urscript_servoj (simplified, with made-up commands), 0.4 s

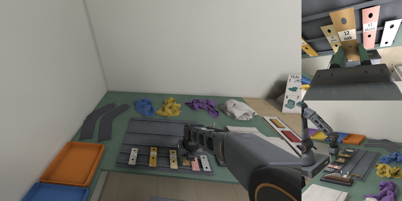R joints -7 -6 140 0 46 6, 330 34 68, 0 0 -100, 3 -100 0, 35. Torso joints 405. Base. Camera 27 176 628, 80 9 -60, 11 -99 0
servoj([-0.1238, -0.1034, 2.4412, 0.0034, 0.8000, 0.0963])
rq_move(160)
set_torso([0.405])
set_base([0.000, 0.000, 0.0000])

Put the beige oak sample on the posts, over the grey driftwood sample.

servoj([0.0008, -0.1418, 2.2765, 0.0033, 1.0098, -0.0532])
rq_move(179)
set_base([0.000, 0.000, -0.0003])
